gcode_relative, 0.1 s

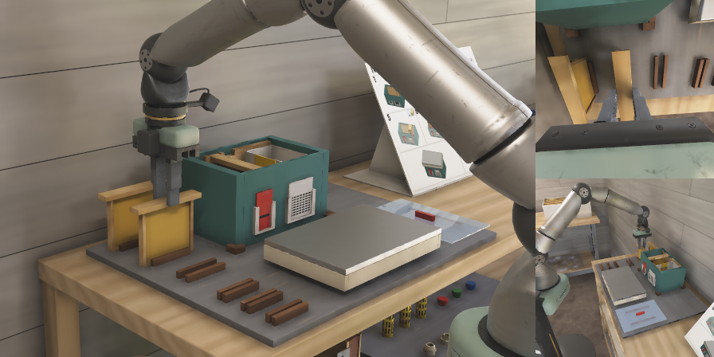R 431 -482 122, 0 0 -100, -50 86 0, 23. Base. Camera 638 780 554, -27 -91 -30, -96 28 3

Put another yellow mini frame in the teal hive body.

G91 G1 X0.0 Y0.0 Z7.9 A0.1 B0.0 C0.2 S12.9
